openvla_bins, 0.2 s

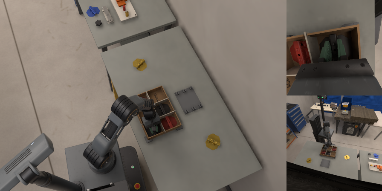R 64 207 1634, 21 80 56, -92 36 -17, 20. Base. Camera 1613, 2 -39 -92

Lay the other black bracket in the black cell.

128 128 128 128 129 127 86 128 128 128
